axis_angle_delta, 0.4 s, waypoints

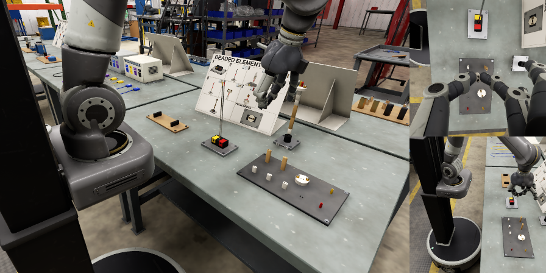R 513 -140 250, 5 26 -96, 99 8 7, 4, tips 0 -14 175, 30 95 176, 0 13 178, -30 95 176. Camera -52 -535 504, 56 66 -50, 77 -64 2

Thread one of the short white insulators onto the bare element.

position: 0.2 11.0 4.5; rotation: 0.74 0.53 0.41 0.3; gripper: 0.0; thumb: 0.0 0.6 -0.2; index: 0.0 0.0 0.0; middle: 0.0 -0.9 -0.4; ring: 0.0 0.0 0.0
